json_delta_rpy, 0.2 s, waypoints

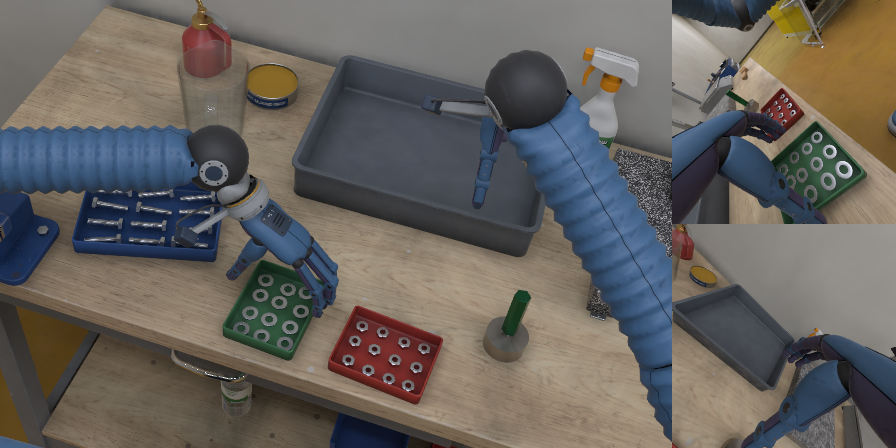R 787 -224 280, 0 0 -100, 100 0 0, 116, tips 15 -27 139, 23 111 142, 6 111 142, -11 111 137. L 646 19 60, 0 0 -100, 6 100 0, 116, tips 15 27 139, 23 -111 142, 6 -111 142, -11 -112 137. Camera -94 -223 1105, 64 14 -75, 31 -95 8

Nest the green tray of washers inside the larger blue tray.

{"right": {"position": {"x": 0.2, "y": -0.1, "z": -0.2}}, "left": {"position": {"x": -4.3, "y": -1.0, "z": -14.2}, "rotation": {"roll": 0.0, "pitch": -0.2, "yaw": -0.3}, "thumb": {"thumb_x": 0.0, "thumb_y": -0.1, "thumb_z": 0.0}, "index": {"index_x": 0.1, "index_y": 0.0, "index_z": 0.0}, "middle": {"middle_x": 0.0, "middle_y": 0.1, "middle_z": 0.0}, "ring": {"ring_x": 0.0, "ring_y": 0.1, "ring_z": 0.0}}}
